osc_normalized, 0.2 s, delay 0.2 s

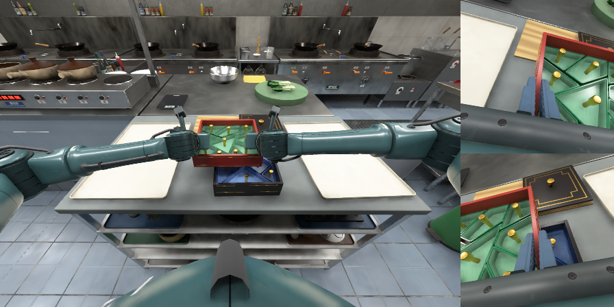R 585 -101 959, 84 1 -54, 1 -100 0, 8. L 583 118 958, 84 1 -54, 1 -100 0, 8. Base. Head 0 42. Camera 114 0 1309, 74 0 -67, 0 -100 0

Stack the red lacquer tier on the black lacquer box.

[0.000, 0.000, 0.000, 0.000, 0.000, 0.000, 0.99, 0.000, 0.000, 0.000, 0.000, 0.000, 0.000, 1.00, -0.110, -0.154, 0.007, 0.000, 0.000]
